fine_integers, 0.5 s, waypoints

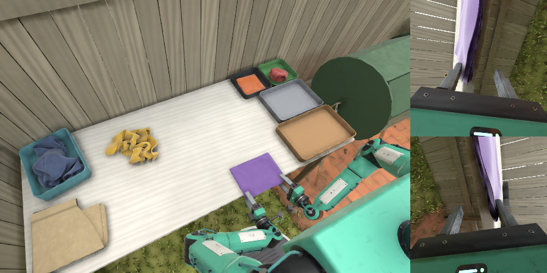R 370 -207 -23, 97 7 -25, 25 0 97, 63. L 367 3 -23, 97 -7 -25, -25 -1 -97, 63. Base. Camera 181 355 1067, 47 -25 -85, -44 -90 2
37000,-20732,-2309,13701,14445,11388,6319,36726,273,-2306,-13762,14394,-11346,6322,0,0,0

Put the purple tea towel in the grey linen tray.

36918,-20728,-1391,13155,13893,11810,4620,36952,861,-1291,-13140,13876,-11809,4621,4,-4,0
